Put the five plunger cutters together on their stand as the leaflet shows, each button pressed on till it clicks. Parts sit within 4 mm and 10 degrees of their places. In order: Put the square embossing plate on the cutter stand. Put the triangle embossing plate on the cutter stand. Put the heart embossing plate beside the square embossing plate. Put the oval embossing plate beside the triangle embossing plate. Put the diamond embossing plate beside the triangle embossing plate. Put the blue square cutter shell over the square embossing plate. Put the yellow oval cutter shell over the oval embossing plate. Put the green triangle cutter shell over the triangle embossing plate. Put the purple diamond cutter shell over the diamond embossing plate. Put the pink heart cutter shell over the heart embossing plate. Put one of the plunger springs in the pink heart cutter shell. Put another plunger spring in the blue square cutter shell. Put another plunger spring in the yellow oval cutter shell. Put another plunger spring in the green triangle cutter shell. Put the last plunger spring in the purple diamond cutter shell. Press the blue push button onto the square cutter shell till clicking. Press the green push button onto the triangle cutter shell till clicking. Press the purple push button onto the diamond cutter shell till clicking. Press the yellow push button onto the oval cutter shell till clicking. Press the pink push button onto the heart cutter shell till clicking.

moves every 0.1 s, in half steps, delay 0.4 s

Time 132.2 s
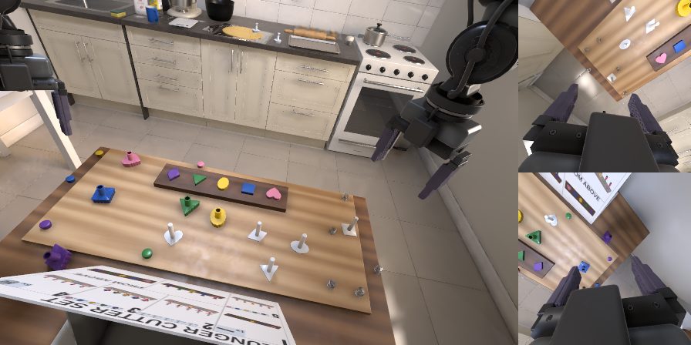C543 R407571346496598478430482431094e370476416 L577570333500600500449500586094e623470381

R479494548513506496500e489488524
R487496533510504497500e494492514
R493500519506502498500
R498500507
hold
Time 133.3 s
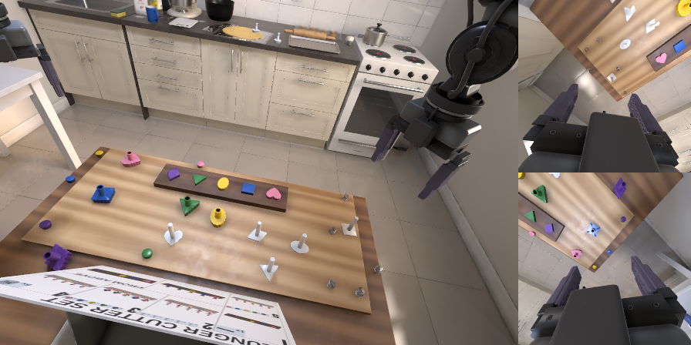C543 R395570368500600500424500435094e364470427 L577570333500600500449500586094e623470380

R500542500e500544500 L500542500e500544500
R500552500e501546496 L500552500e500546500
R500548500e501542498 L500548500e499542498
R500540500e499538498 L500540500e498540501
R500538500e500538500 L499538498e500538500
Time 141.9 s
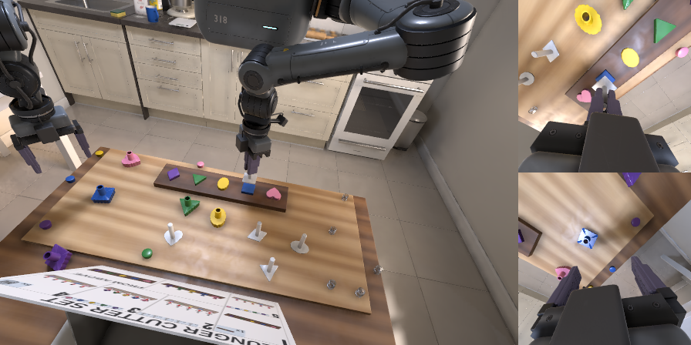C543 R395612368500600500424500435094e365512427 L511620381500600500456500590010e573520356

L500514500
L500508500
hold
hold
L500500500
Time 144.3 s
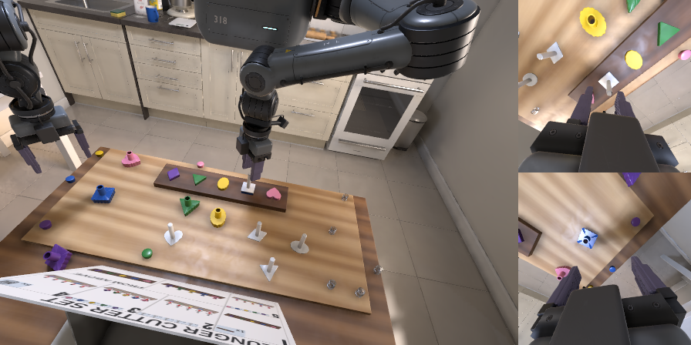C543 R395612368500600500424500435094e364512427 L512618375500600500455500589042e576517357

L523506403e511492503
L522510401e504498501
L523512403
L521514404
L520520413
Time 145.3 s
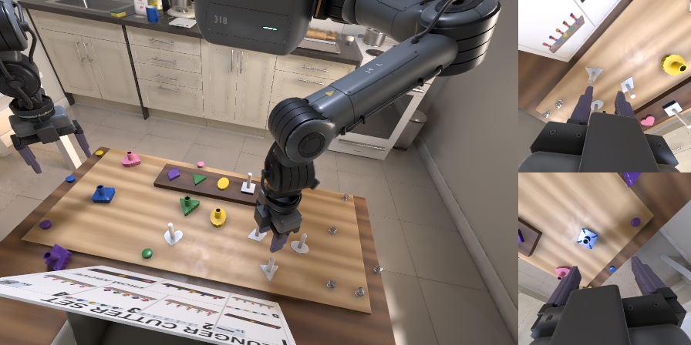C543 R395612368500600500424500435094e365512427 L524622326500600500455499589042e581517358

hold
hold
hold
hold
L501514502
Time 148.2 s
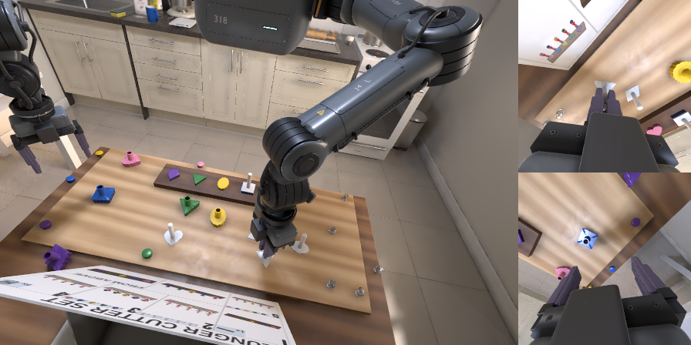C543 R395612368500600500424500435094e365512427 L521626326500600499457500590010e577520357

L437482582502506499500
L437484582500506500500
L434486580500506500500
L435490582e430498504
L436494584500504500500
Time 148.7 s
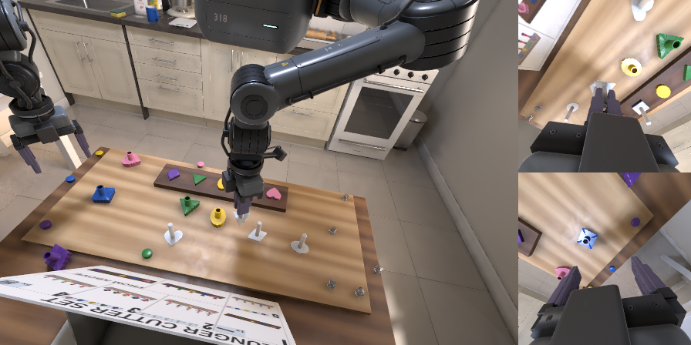C543 R395612368500600500424500435094e365512427 L503617349500600500462500593010e567516356

L436498584500506500500
L436502580502506501500e416486519
L444512569502506501500e423488521
L456516555500504500500e439506519
L474518537500502500500
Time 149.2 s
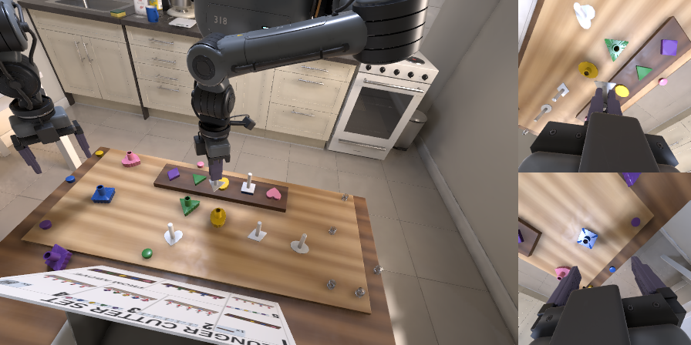C543 R395612368500600500424500435094e364512427 L484614373500600499467501594010e547517357

L486516517500502500500
L495514506
L499508502
L499504502
hold
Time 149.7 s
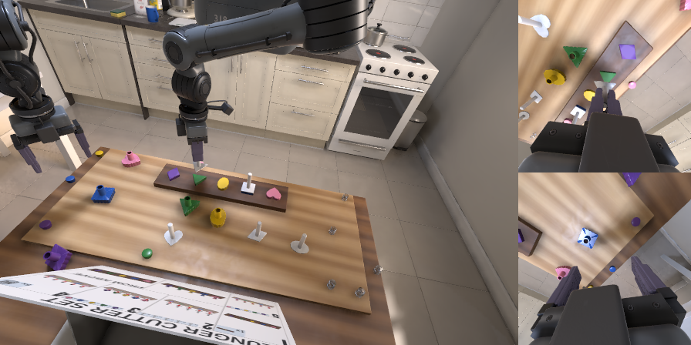C543 R395612368500600500424500435094e365512427 L472617388500600500471500596010e533517362

hold
hold
L499512498
L498526499
L498536499
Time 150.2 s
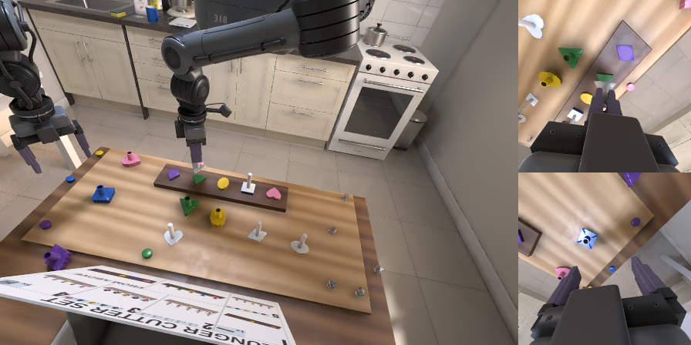C543 R395612368500600500424500435094e365512427 L472619389500600500471500596010e532518362

L498536501
L500530500498502501500
L500522500
L500514500
L500508500
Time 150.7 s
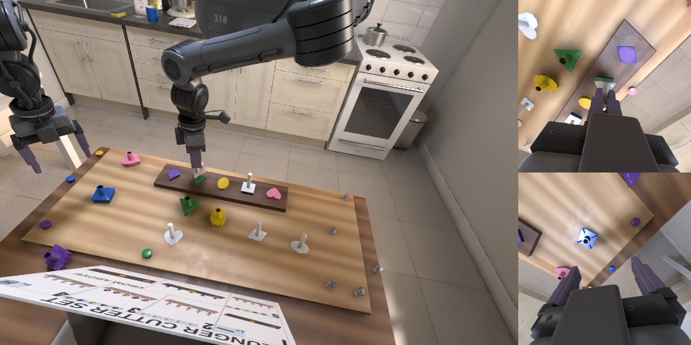C543 R395612368500600500424500435094e365512427 L471625388500600500471500596010e531521362

hold
hold
L500500500500500500532
hold
hold
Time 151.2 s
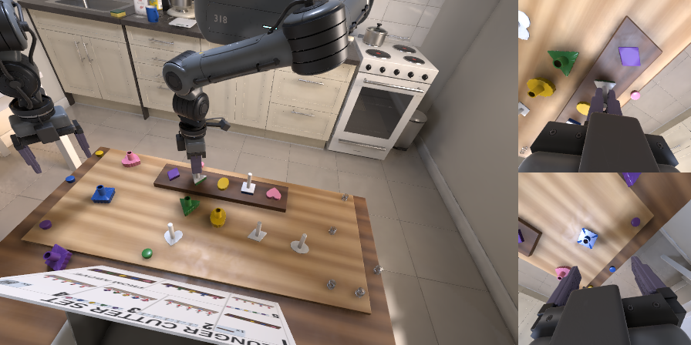C543 R395612368500600500424500435094e365512427 L471630388500600499472501596010e530525363

hold
hold
hold
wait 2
L500482500
L499462498500498500500
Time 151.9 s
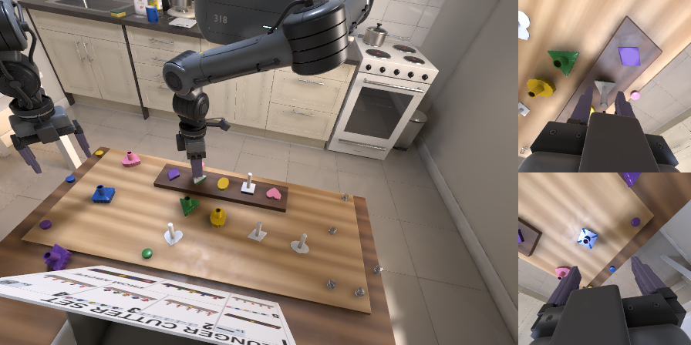C543 R395612368500600500424500435094e365512427 L471630388500600499472501596042e530525363

L499454490500492500500
L497456478502484499500e513470494
L492464446502472499500e514476492
L486474419500464500500e515486493
L483488403500460500500e509496495
L483498396500456500500e501506498
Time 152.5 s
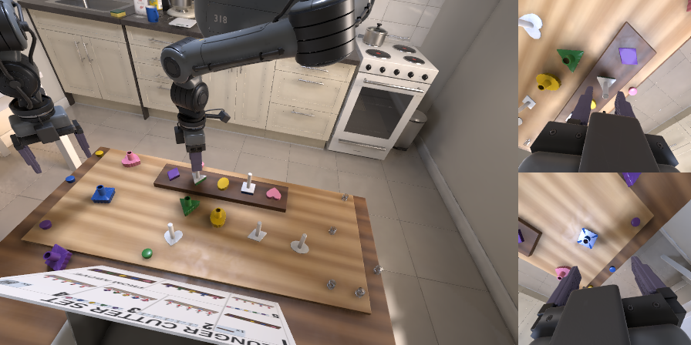C543 R395612368500600500424500435094e365512427 L471622387500600500468500595042e532521362

L483508396500456500500e492516502
L483516396498458501500e486518508
L483524403498460501500e472520513
L485528415500462500500
L490526440498472501500
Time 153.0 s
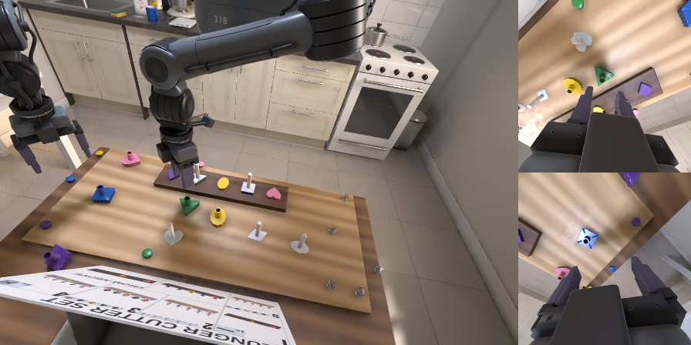C543 R395612368500600500424500435094e365512427 L467618359500600500432500573042e534519361

L494524466498484501500
L497518484498490501500
L498510494
L499504498
L500502500500500500500
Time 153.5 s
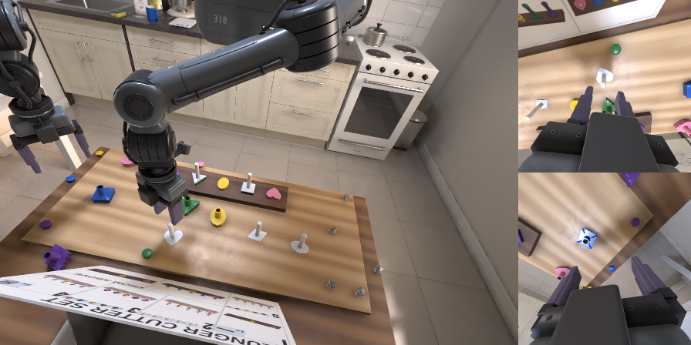C543 R395612368500600500424500435094e364512427 L464624339500600500413500550042e526526365

hold
hold
hold
L501512502
L501526502
L501536502
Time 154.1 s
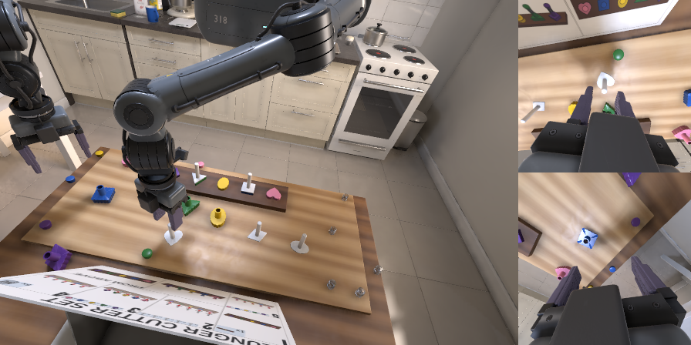C543 R395612368500600500424500435094e364512427 L464626339500600500412500548042e526527365

L501538502
L500530500
L500522500500500500460
L500512500500500500460
L500508500500500500460
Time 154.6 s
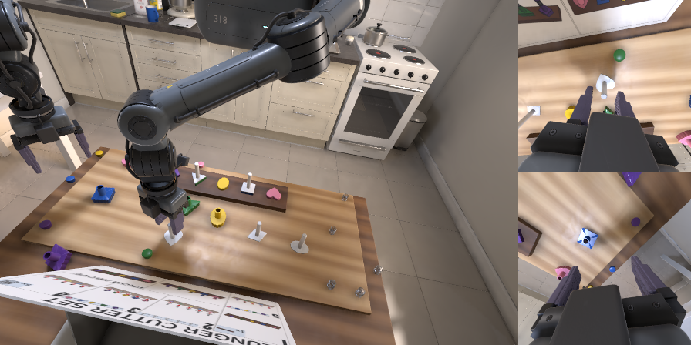C543 R395612368500600500424500435094e365512427 L464632339500600500412500548042e525530366

hold
hold
L500500500500500500468
hold
hold
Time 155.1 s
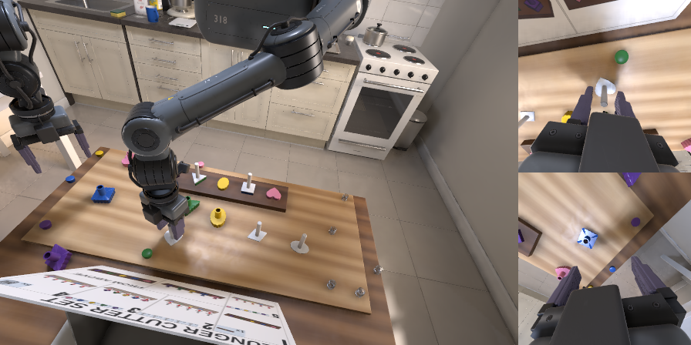C543 R395612368500600500424500435094e364512427 L464637339500600500412500548040e523534368

hold
L502484501500508500500
L507468504500522500500
L520464511500542500500
L533466519500558500500e544450472
L543470525500566500500e548446473
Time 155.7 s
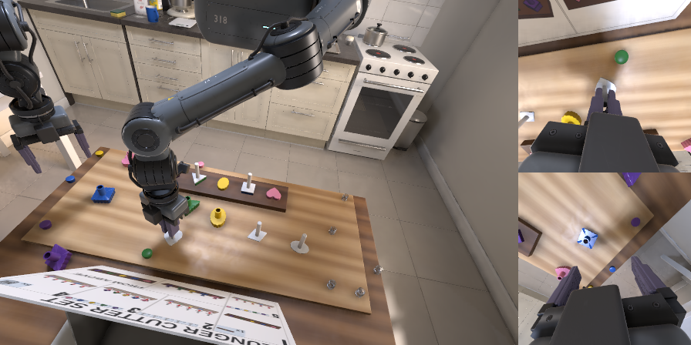C543 R395612368500600500424500435094e365512427 L464636339500600500413500549010e524533367

L545474526502566499500e546452478
L546480528502566499500e545460482
L548482527500566500500e544458487
L548482527500566500500
L550484527501566498500
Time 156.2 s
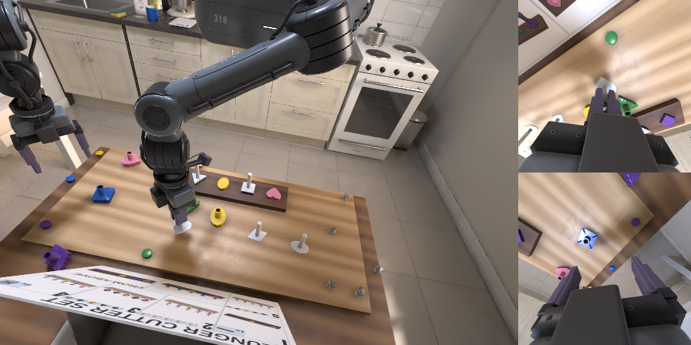C543 R395612368500600500424500435094e364512427 L472627344500600499446500584010e536520361

L548486527502568499500
L549488529500568500500e530462497
L550488529500566500500e527460500
L548490527500566500500e530462501
L550492529502566499500e532464503
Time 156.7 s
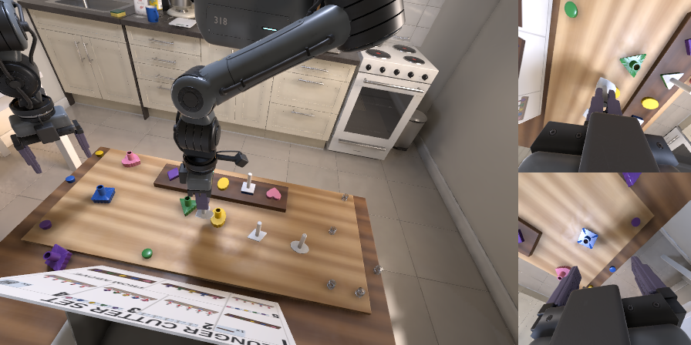C543 R395612368500600500424500435094e364513427 L484622351500600500502500600010e545511358

L550490529502566499500e532470503
L549490529500566500500e546486499
L549492529500568500500e549494498
L550494529499568498500e553508496
L550494529499566498500e561520496
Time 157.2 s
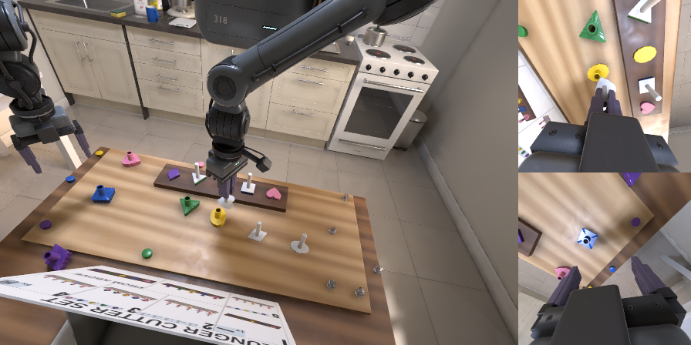C543 R395612368500600500424500435094e364512427 L498619359500600500563500578010e554501358

L550496529500566500500e565522499
L550496529500568500500e559514503
L549498529500568500500e545506505
L549500529500566500500e548512506
L548502527502564499500e550516508
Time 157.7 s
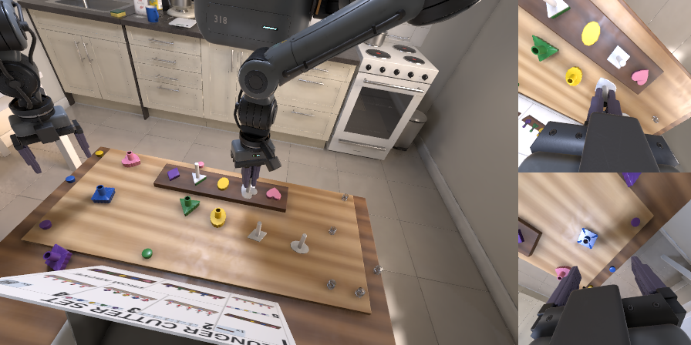C543 R395612368500600500424500435094e364512427 L513617368500600500598500518010e572502358

L545506526502560499500e551528510
L533508519500546500500e538524507
L521508513500530500500e518516505
L510508505500518500500e507506502
L505508503500510500500e500502500
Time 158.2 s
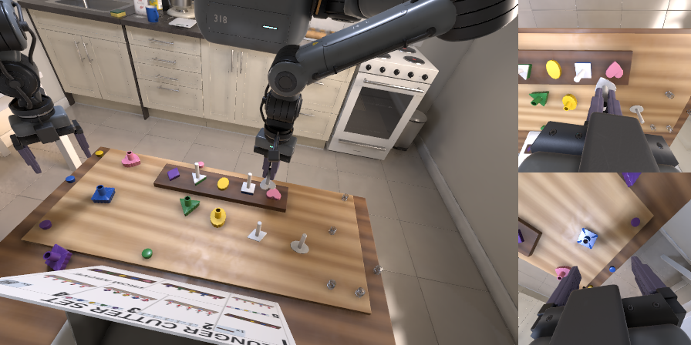C543 R395612368500600500424500435094e365512427 L527617376500600500589500455010e587506360

Le500504500
L500500500500502500500
L500500500
hold
hold
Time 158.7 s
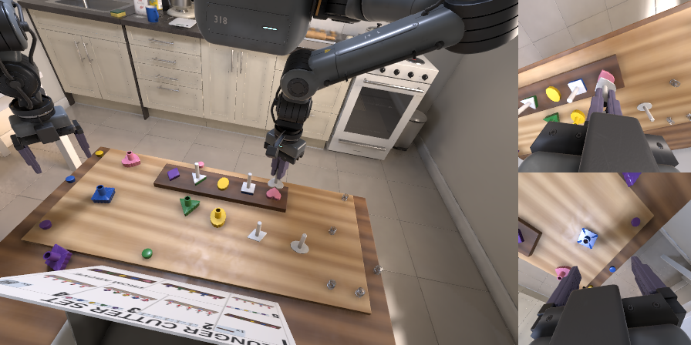C543 R395612368500600500424500435094e364512427 L531619379500600500577500436010e590508361

hold
L500514500
L500526500500498500500e501530498
L500534500498498501500e506546498
L502536499498498501500e503542497
L502530501e499526498
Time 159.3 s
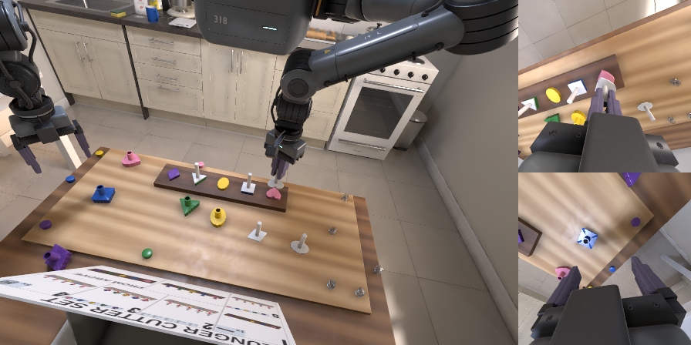C543 R395612368500600500424500435094e364512427 L531619378500600500577500436010e589509360

Re500502500 L500522500e496518499
L500514500
L500508500
hold
hold
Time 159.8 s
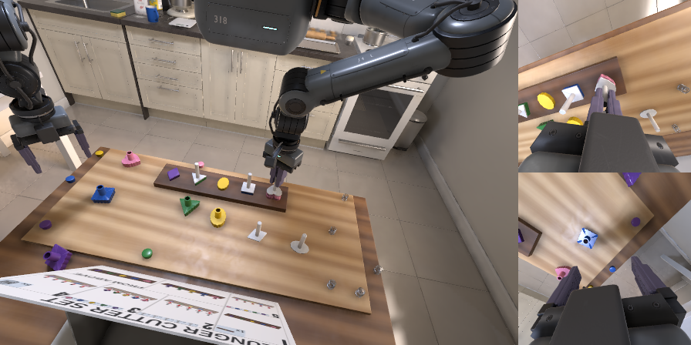C543 R395612368500600500424500435094e364513427 L531628379500600500578500437010e590518360

hold
hold
L500500500500500500532
hold
hold
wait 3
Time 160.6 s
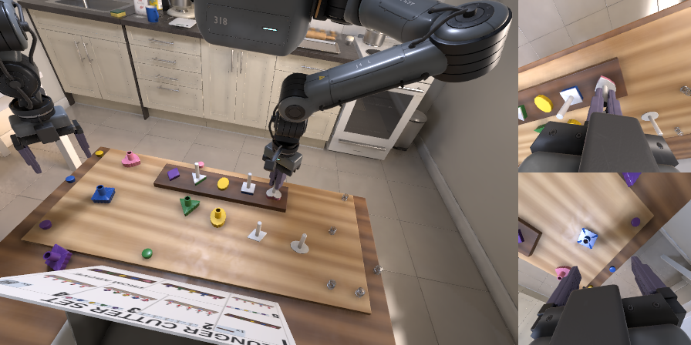C543 R395612368500600500424500435094e364512427 L531630379500600500578500437010e590519360

hold
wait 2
L494490495500494500500
L489478485500486500500
L494472458500470500500
L503470432500454500500
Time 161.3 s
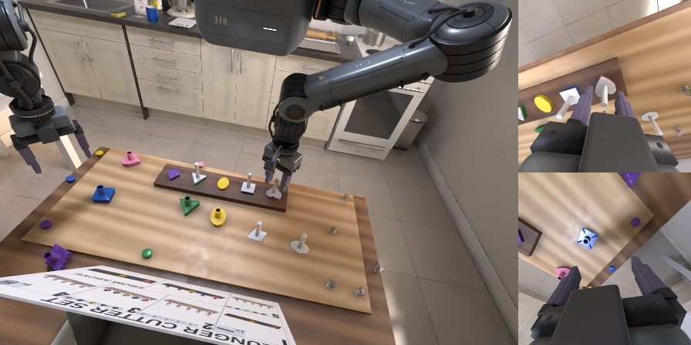C543 R395612368500600500424500435094e364512427 L531630379500600500578500437042e590519360

L515476412500444500500
L525484405500440500500
L534492404500440500500
L540498404500438500500e524494510
L547506413500440500500
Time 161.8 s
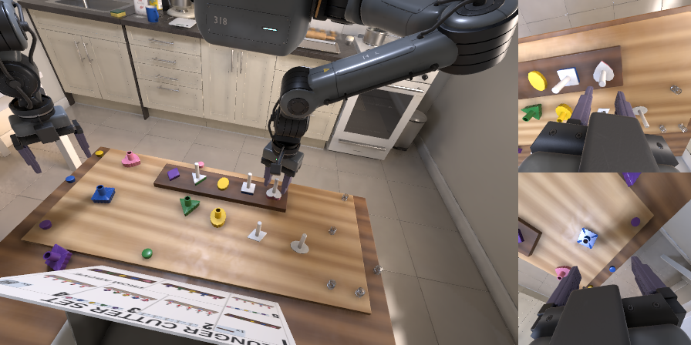C543 R395612368500600500424500435094e364512427 L530623367500600500592500461042e594515362

L546512425500448500500
L540518454500462500500
L527516479498476499500
L517512493499486498500
L508508500500494500500
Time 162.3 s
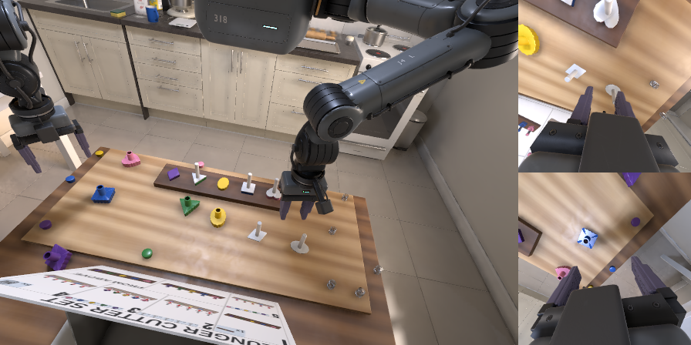C543 R395612368500600500424500435094e365512427 L542623341500600500598500519042e601515364

hold
hold
L500500500500500500500
hold
L500502500
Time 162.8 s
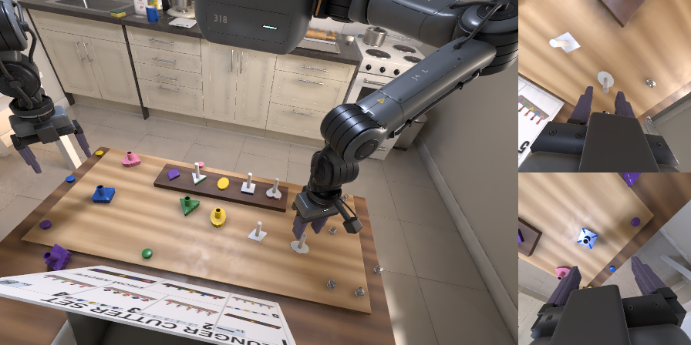C543 R395612368500600500424500435094e365512427 L547626337500600500593500536042e603517366

L500512500
L501526502
L501536502
L501538502
L498530501
L500520500500500500460
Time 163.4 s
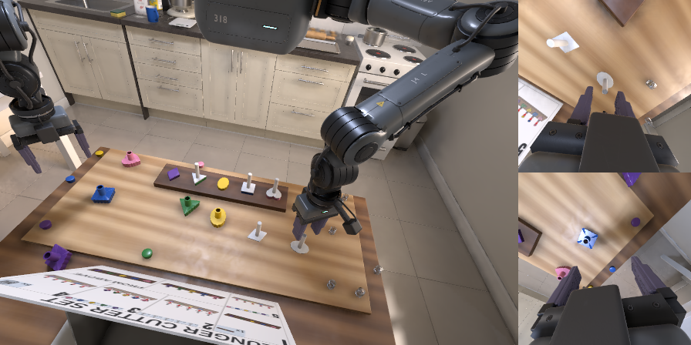C543 R395612368500600500424500435094e365512427 L547629337500600500593500536042e602519365

L500512500500500500460
L500508500498500501460
hold
L500500500500500500460
hold
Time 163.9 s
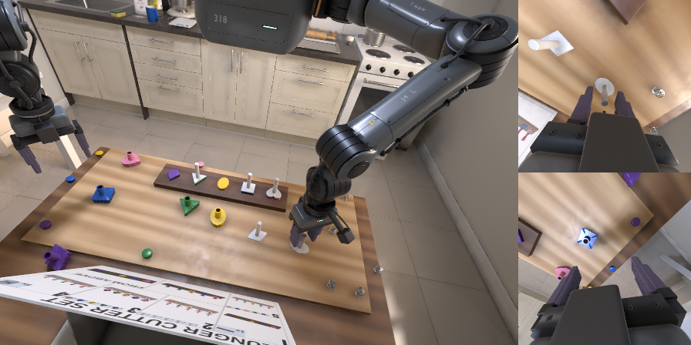C543 R395612368500600500424500435094e365512427 L547636337500600500593500536042e601523365

hold
hold
hold
L498488501500496500500
L492474507500488500500
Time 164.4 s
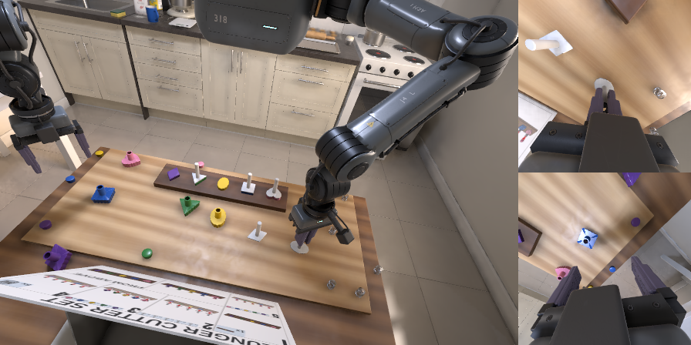C543 R395612368500600500424500435094e365512427 L547637337500600500593500536010e601524365

L473466523500472500500
L456464541500456500500e488490493
L438466552500446500500e473492487
L430468559502440499500
L427472564502436499500
L425474564500436500500
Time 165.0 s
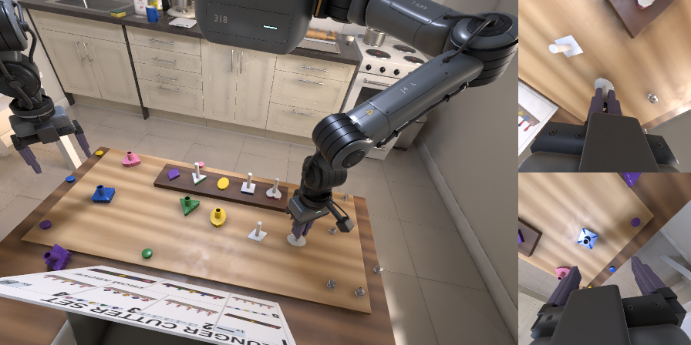C543 R395612368500600500424500435094e365512427 L542630342500600499584501554010e600521364

L425478564500436500500
L425480564500436500500e429496480
L425480564501436502500e419480481
L425482564502436501500e412480485
L424486565502436499500e411488489
